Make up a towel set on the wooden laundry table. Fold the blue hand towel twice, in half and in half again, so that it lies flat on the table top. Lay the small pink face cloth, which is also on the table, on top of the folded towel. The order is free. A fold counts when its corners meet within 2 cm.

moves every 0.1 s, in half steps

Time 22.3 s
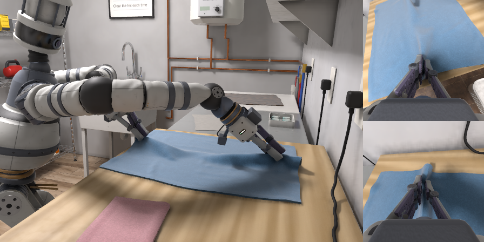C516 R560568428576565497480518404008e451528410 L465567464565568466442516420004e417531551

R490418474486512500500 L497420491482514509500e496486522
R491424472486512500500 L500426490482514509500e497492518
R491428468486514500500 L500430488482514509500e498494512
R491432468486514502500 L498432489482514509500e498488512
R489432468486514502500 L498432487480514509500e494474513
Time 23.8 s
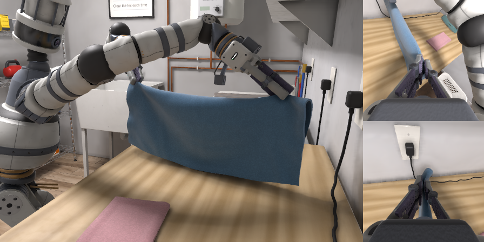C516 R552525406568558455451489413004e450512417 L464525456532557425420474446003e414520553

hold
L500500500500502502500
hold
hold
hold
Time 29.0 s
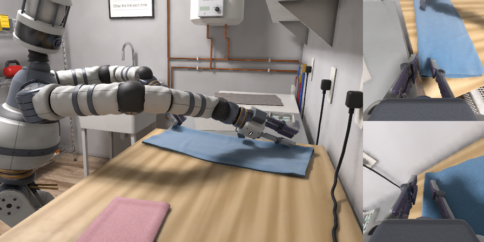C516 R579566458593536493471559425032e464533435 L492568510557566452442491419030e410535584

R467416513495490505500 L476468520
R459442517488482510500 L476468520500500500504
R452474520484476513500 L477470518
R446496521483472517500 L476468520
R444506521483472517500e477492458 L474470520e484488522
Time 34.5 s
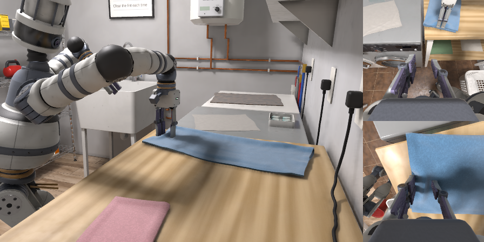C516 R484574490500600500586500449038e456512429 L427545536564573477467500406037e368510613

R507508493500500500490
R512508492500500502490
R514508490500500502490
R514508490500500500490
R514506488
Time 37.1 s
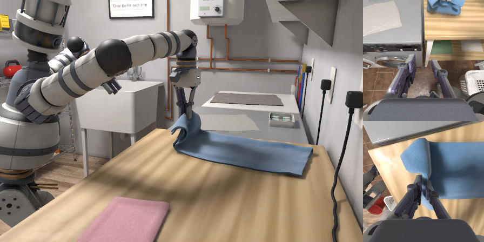C516 R503554480501600499586499449008e455508433 L427545536564573478467500406037e368510613

R565442462490500486500
R565446462491500484500
R567446465491500484500
R569444465491500484500
R565448466491500484500
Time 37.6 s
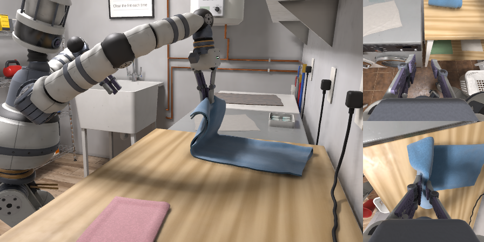C516 R520540470511599494586487450008e456505445 L427545536564573478467500405037e368510613

R540468478492500486500
hold
R504496499
hold
hold
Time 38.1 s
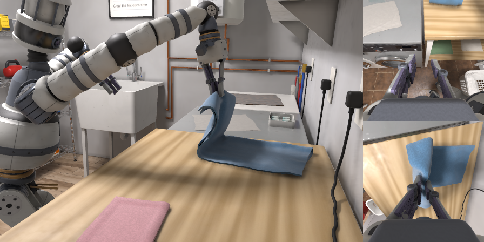C516 R525535467517598490585481450008e457505451 L427545536564573477467500406037e368510613

hold
hold
hold
hold
hold
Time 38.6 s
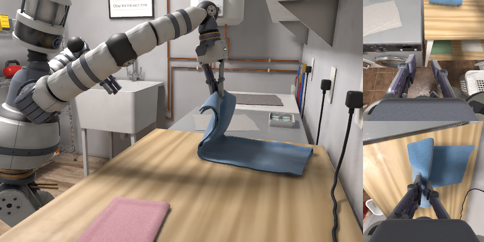C516 R525535468517598490585481450008e457505451 L427545536564573477467500406037e368510613

hold
hold
hold
hold
hold
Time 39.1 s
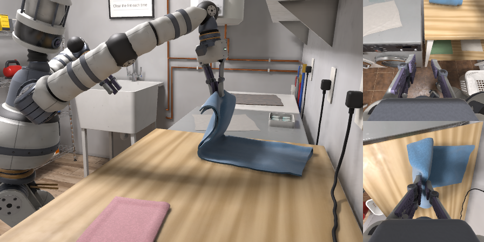C516 R525536468517598490585481450008e457505451 L427545536564573477467500406037e368510613

hold
hold
hold
R508502499490502486500
R514506500482504475500
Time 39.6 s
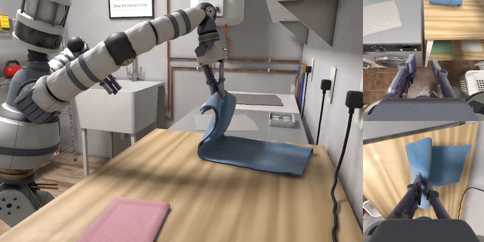C516 R526536467523596486583473451008e456504449 L427545536564573477467500406037e368510613

R516506503479504468500e489488460
R518506503481504468500
R525512498481504468500
R532520489481504468500
R544536477482502473500
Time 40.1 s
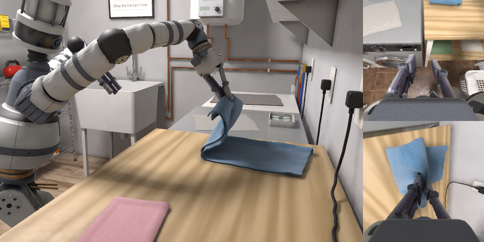C516 R532540467547582468569443455008e454502442 L427545536564573477467500406037e368510613

R557548465486500477500
R562556460487500480500
R562556458489500482500
R562556458491498484500e523540496
R562554458492498486500e521542497
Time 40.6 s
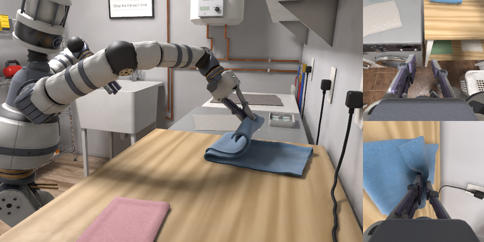C516 R548554456558571461560430461008e458510441 L427545536564573478467500406037e368510613

R560550457492500488500e520542503
R553544462493500491500
R546538467495500493500
R539526472
R532524477
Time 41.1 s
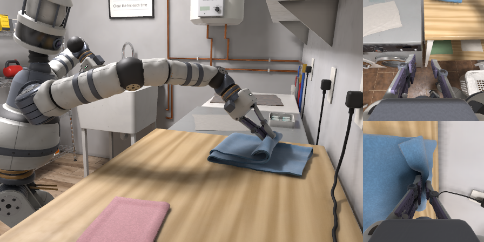C516 R561565448562567458556426464008e463520445 L427545536564573478467500406037e369511613

R527518482
R516510489
hold
R500500498498500498500
hold
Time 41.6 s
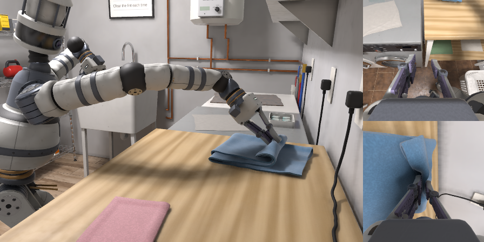C516 R563566446562566458556425464008e465524447 L427545536564573477467500406037e369511613

hold
R498496487
R495494479
R497496483
hold
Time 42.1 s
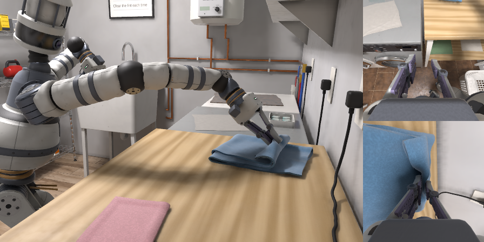C516 R563566443562566458555425464008e464522444 L427545536564573477467500406037e369511613

hold
hold
hold
R500500500500500500518
hold
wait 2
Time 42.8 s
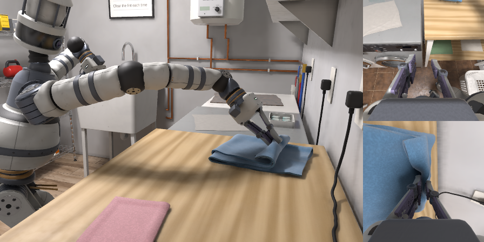C516 R563566443562566458556425464014e464523444 L427545536564573477467500406037e369511613

hold
hold
R500492500499500496516
R500476500495500491500
R498450500491500484508
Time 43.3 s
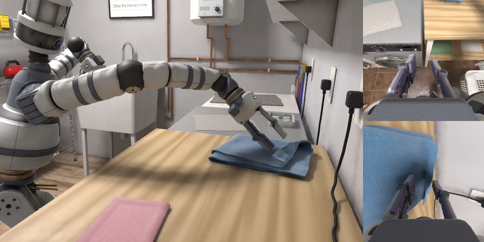C516 R563564443564564457553423465042e463521443 L427545536564573477467500406037e369511613

R494416499485500479500
R476412486492504478500e474454461
R446442460504508487500e459460420
R421476438515512492500e449474392
R409502430521514497500
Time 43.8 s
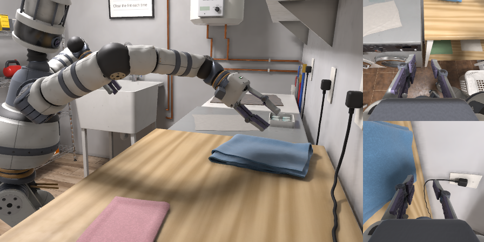C516 R553548436571553453540416464045e455511428 L427545536564573477467500406037e368510613

R408506432523514498503e442516387
R408506434524514500500e446550389
R408506434524514500504e447580396
R408506432522516500500e450600410
R410506432524516500503e449602428
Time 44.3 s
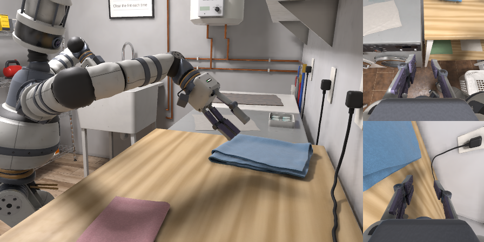C516 R529548419568561458532425443049e440526399 L427545536564573477467500406037e368511613

R416508431527518498500
R424512436529520499500
R434514446531522499500
R441518453533522499500e461548477
R445518454535520500500e453530478
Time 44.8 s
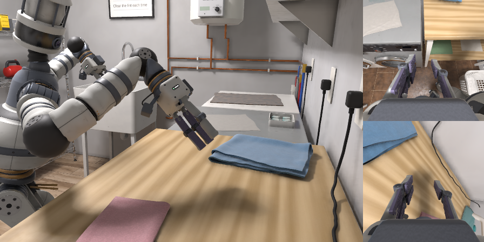C516 R510551405564569466520443421050e428547389 L427545536564573477467500406037e368511613

R445514454533520499500e449522477
R447516454533520497500e448524481
R447516454533520497500e450528485
R447510454535520498500e447526487
R445514456535520500500e447522489
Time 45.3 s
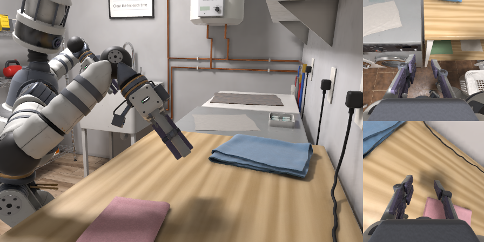C516 R496554393561576477503469405050e414554384 L427545536564573477467500406037e368510613

R445516456535520498500e446526493
R447516456533520497500e444520493
R449512455533518497500e448520497
R447514454533518497500e451522500
R447508456533520496500e445512499
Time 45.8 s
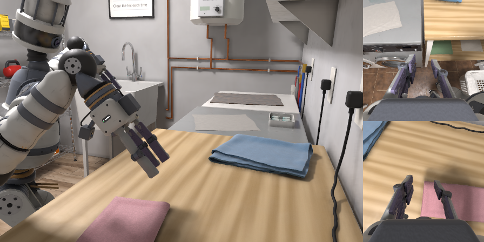C516 R482557381561579491486500401050e400560383 L427544536565573477467500406037e368509613

R455516466526516500500
R477502482
hold
R502502500
R502502500500500500500
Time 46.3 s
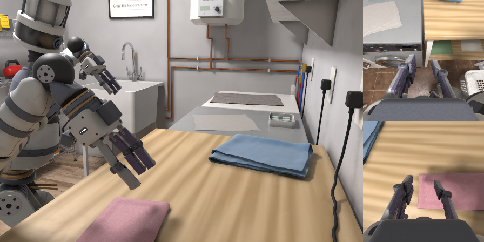C516 R476559376561579496479511403050e395562383 L427545536564573477467500406037e369511613

R500500500
R500512500
R500540500500502500500
R500558498
R500556498
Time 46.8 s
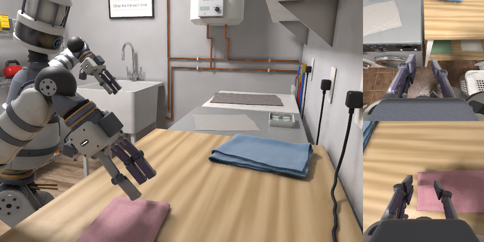C516 R476566376561579496478512403050e391565384 L427545536564573477467500406037e369511613

R500544498
R498534500
R498524500
hold
R500502500502500500490
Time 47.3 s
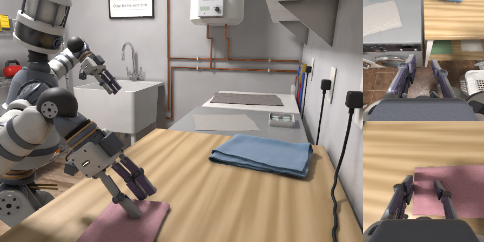C516 R476574376561579496479512403050e387568385 L427545536564573477467500406037e369511613

R500502500504500501490
R500502498508500499490
R498500498509500497500
R498500500508500499490e506508503
R500500500506500501490
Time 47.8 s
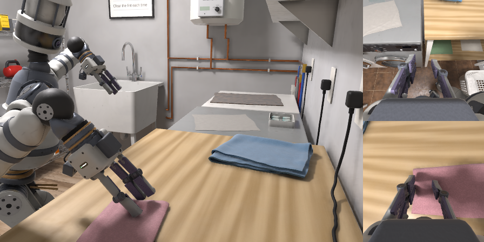C516 R476573376562578500479517404040e388569386 L427545536564573477467500406037e369511613

R502500500502500500490
R500502500500500500490
hold
hold
hold
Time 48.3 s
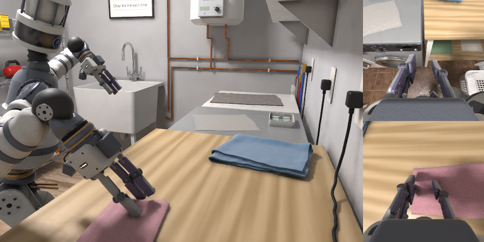C516 R476573376562579500479517404040e388569386 L427545536564573477467500406037e368510613

R500500500
R500500500500500500490
R502500500500500500490
R500500500500500500490
R500500500502500500490
hold
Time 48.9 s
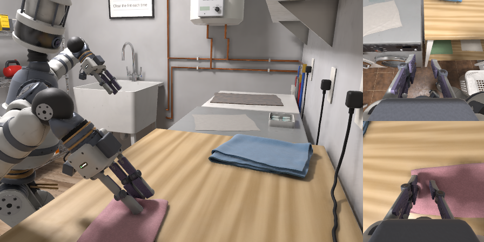C516 R476573376562579501479518404022e388569386 L427545536564573477467500406037e368510613

R502500500500500500490
R502500500500500500490
R500500500500500500496
hold
hold
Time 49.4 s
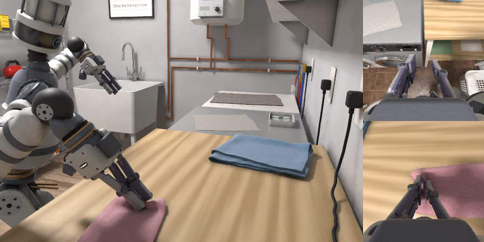C516 R476573376562579501479518404008e388569386 L427545536564573477467500406037e368510613

hold
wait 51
R501458516498486500500
R501416531496472501500
R500398536494464501500
R502398539494462501500
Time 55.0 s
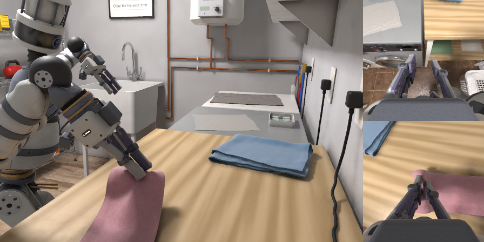C516 R476557382561579510497514401008e394562383 L427545536564573477467500406037e368510613

R507400544494462499500
R513408553494462499500
R524432571494464499500
R534454587494466497500
R541468594493468495500
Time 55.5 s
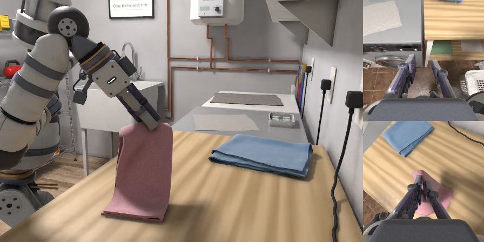C516 R481538399556579524529509405008e410549382 L427545536564573478467500406037e368510613

R544474597493468495500
R546478599493468495500
R546478601495468493500
R546476601495468493500
R544476599495468493500
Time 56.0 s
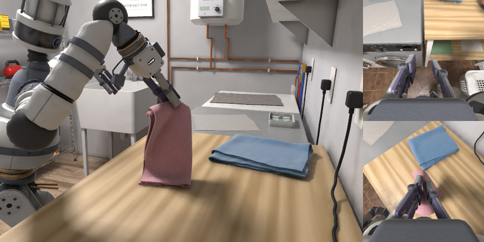C516 R493532425552579534555501416008e424541387 L427545536564573478467500406037e368510613

R544478601493468493500
R546478599493468493500
R544476599495468493500
R544476599495468493500
R544476599493468493500
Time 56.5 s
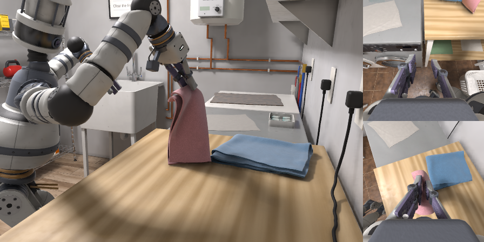C516 R504526451544579543576493436007e440531397 L427545536564573478467500405037e368510613

R546478599493470493500
R546478599493470493500
R541478592495472493500
R526486559497482495500
R510494522
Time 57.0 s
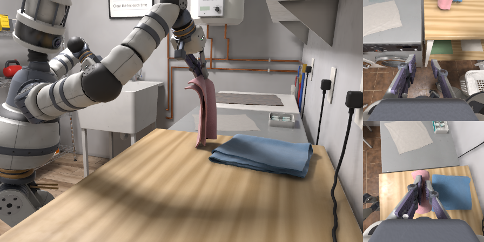C516 R513522471536580548588487455007e452522414 L427545536564573478467500406037e369510613

hold
hold
R502500500502500498500
hold
hold
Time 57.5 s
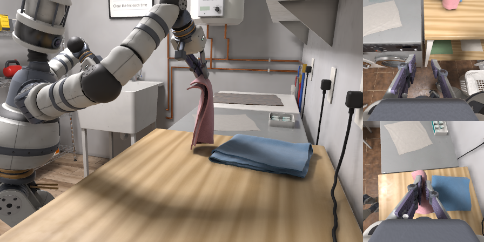C516 R513522471537579549588487454007e452522414 L427545536564573477467500406037e368510613

hold
hold
hold
hold
hold
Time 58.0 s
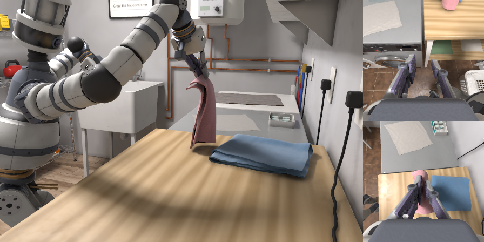C516 R513522471537579549588487454007e452522414 L427545536564573477467500406037e368510613

hold
hold
hold
hold
hold
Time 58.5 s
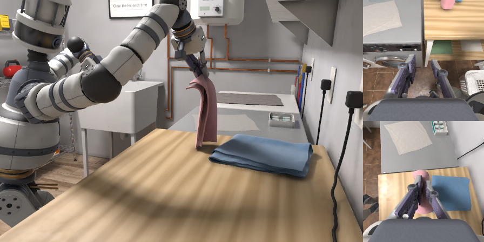C516 R513522471537579549588487454007e452522414 L427545536564573477467500406037e368510613

hold
hold
hold
hold
hold
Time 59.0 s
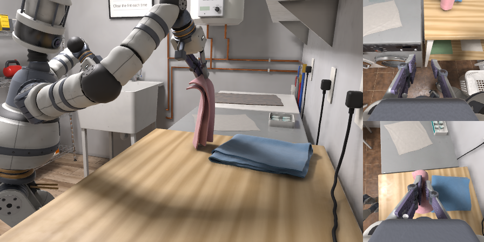C516 R513522471537579549588487454007e452522414 L427545536564573477467500406037e368510613

hold
hold
hold
hold
hold
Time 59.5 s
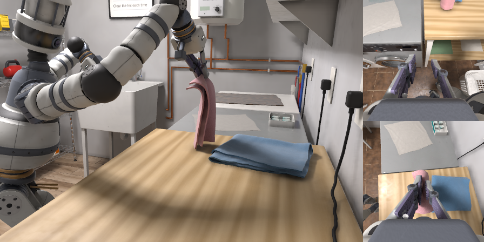C516 R513522471537579549588487454007e452522414 L427545536564573477467500406037e368510613

hold
hold
hold
hold
hold
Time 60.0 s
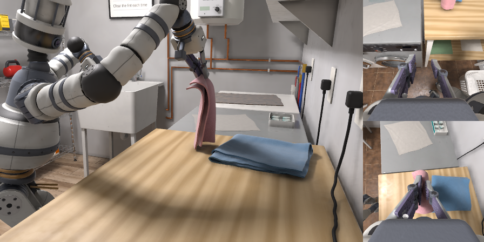C516 R513522471537579549588487454007e452522414 L427545536564573477467500406037e368510613

hold
hold
hold
hold
hold
